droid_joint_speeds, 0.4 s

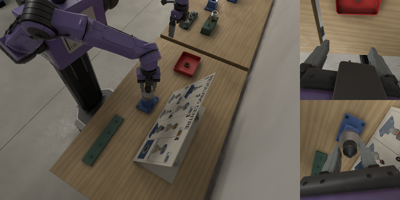R joints 136 -8 35 81 -3 -70 110, 516 10 141, 1 0 -100, 74 67 1, 43. L joints 170 11 -16 113 7 -63 5, 429 377 197, 0 0 -100, 0 -100 0, 94. Torso joints 753. Base. Camera 790 -373 809, -29 43 -85, 80 60 3

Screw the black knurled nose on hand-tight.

[-0.27, 0.30, 0.41, -0.01, -0.54, -0.24, -1.60, 0.58, 0.00, 0.00, 0.00, 0.00, 0.00, 0.00, 0.00, 0.00, -0.001, 0.000, 0.000, 0.000]
